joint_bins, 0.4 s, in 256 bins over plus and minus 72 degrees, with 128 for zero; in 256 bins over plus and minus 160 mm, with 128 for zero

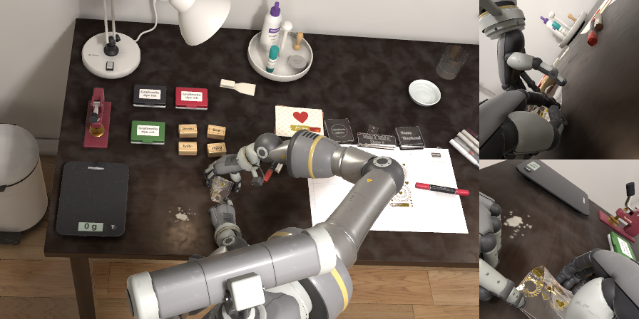R joints 40 82 -42 100 -79 35 152, 547 -399 779, -8 7 -99, 86 52 -3, 58, tips 13 4 104, 18 74 105, 4 76 105, -10 75 102, -23 73 92. L joints 59 -17 -88 75 -19 -60 55, 491 -335 750, 40 -13 -91, -63 68 -38, 0, tips 27 -65 80, 24 -92 102, 5 -33 54, -8 -32 50, -18 -32 46. Torso joints 169. Camera -20 426 2360, 31 -48 -82, -72 -68 12

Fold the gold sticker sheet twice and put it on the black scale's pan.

129 126 128 127 126 130 130 146 128 130 128 128 124 128 128 123 128 128 127 128 128 126 128 128 128 128 128 128 128 128 0 128 128 128 128 128 128 128 128 128 128 128 128 128 128 128 128
